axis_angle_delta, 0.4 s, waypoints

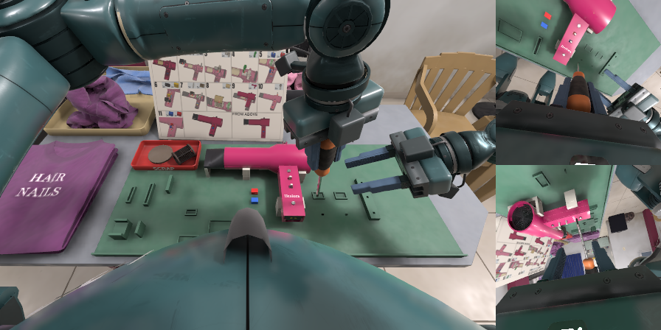R 338 -206 184, 8 85 -53, -100 9 -1, 50. L 329 -126 245, 2 -21 -98, 31 -93 20, 29. Base. Head 0 52. Camera 105 0 508, 62 0 -78, 0 -100 0

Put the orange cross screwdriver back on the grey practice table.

right position: -0.6 -2.4 2.6; rotation: -0.29 0.12 0.95 4.7
left position: 0.1 -2.7 -2.3; rotation: -0.82 -0.17 -0.54 21.5; gripper: 0.0
